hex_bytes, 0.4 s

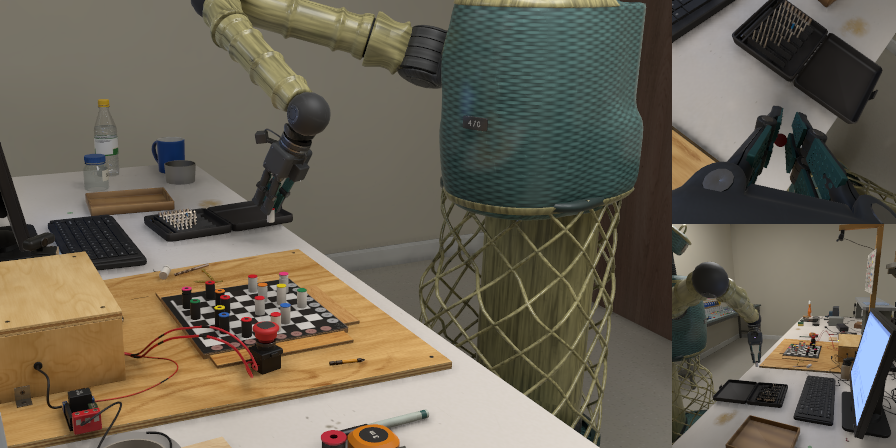R -140 478 1765, -39 87 32, 63 0 78, 16. Camera 562, 0 29 96, 100 -1 0

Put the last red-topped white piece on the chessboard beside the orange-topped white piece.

6994254F49C57FE4E6E68
